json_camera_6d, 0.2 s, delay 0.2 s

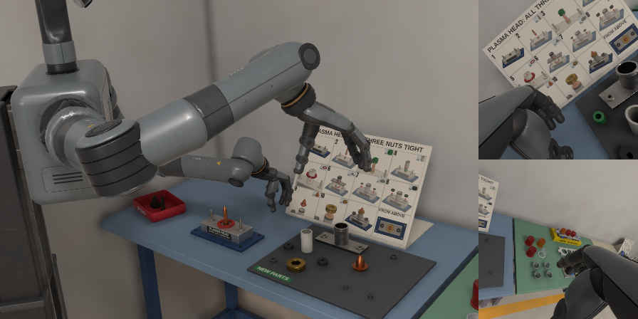R 171 8 1114, 7 93 35, 98 -12 13, 96, tips 17 -13 122, 29 106 123, 6 107 125, -18 107 121. L 117 131 1737, 8 93 36, -66 32 -68, 35, tips 17 -21 123, 26 -73 125, 6 -73 124, -13 -40 66. Camera 853, -7 -93 -35
{"right": {"position": [0.171, 0.008, 1.114], "rotation": [-0.163, -0.340, 0.926, 0.984, -0.119, 0.130], "gripper": 0.096, "thumb": [0.017, -0.013, 0.122], "index": [0.029, 0.106, 0.123], "middle": [0.006, 0.107, 0.125], "ring": [-0.018, 0.107, 0.121]}, "left": {"position": [0.117, 0.131, 1.737], "rotation": [0.748, 0.183, -0.638, -0.660, 0.317, -0.682], "gripper": 0.035, "thumb": [0.017, -0.021, 0.123], "index": [0.026, -0.073, 0.125], "middle": [0.006, -0.073, 0.124], "ring": [-0.013, -0.040, 0.066]}}

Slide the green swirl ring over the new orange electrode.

{"right": {"position": [0.171, 0.008, 1.114], "rotation": [-0.165, -0.341, 0.926, 0.984, -0.118, 0.132], "gripper": 0.096, "thumb": [0.017, -0.013, 0.122], "index": [0.029, 0.106, 0.124], "middle": [0.006, 0.107, 0.125], "ring": [-0.018, 0.107, 0.121]}, "left": {"position": [0.188, 0.175, 1.738], "rotation": [0.748, 0.184, -0.638, -0.660, 0.317, -0.682], "gripper": 0.036, "thumb": [0.017, -0.021, 0.123], "index": [0.026, -0.073, 0.125], "middle": [0.006, -0.073, 0.124], "ring": [-0.013, -0.041, 0.066]}}
